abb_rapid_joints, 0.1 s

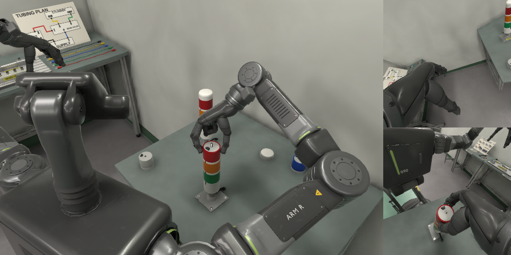R joints 102 31 -74 89 136 -96 -35, 380 -74 222, -35 -14 -93, -36 93 0, 47, tips 15 14 125, 24 76 125, 6 76 125, -10 42 56, -22 42 51. L joints 97 83 -28 97 88 -116 11, 337 502 359, 0 0 -100, -100 0 0, 96, tips 15 12 123, 21 -106 124, 4 -106 125, -13 -107 122, -28 -104 102. Torso joints 215. Base. Camera -108 -324 732, 66 42 -62, 50 -86 -5
T_ROB_R: MoveAbsJ [101.7,31.3,-74.2,88.8,135.6,-96.3,-35.4], vmax, fine, tool0;
T_ROB_R: g_MoveTo 47.1;
T_ROB_R: Set_thumb [15.3,13.8,124.6];
T_ROB_R: Set_index [24.1,75.7,125.1];
T_ROB_R: Set_middle [6.5,76.3,125.4];
T_ROB_R: Set_ring [-9.8,42.5,56.0];
T_ROB_R: Set_little [-21.9,41.7,51.3];
T_ROB_L: MoveAbsJ [96.6,82.9,-27.6,96.6,88.4,-115.8,11.0], vmax, fine, tool0;
T_ROB_L: g_MoveTo 96.0;
T_ROB_L: Set_thumb [15.0,12.0,123.1];
T_ROB_L: Set_index [21.1,-105.7,124.2];
T_ROB_L: Set_middle [4.0,-106.2,125.3];
T_ROB_L: Set_ring [-12.5,-106.9,121.5];
T_ROB_L: Set_little [-28.1,-104.4,102.2];
Set_torso [215.3];
Set_base [0.0,0.0,0.0];

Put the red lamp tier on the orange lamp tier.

T_ROB_R: MoveAbsJ [102.1,31.1,-74.0,88.4,135.8,-96.7,-35.2], vmax, fine, tool0;
T_ROB_R: g_MoveTo 47.8;
T_ROB_R: Set_thumb [15.3,14.8,124.6];
T_ROB_R: Set_index [25.1,75.7,125.1];
T_ROB_R: Set_middle [6.5,76.3,124.3];
T_ROB_R: Set_ring [-9.9,42.7,55.7];
T_ROB_R: Set_little [-21.3,40.9,52.0];
Set_base [-0.1,0.0,0.0];
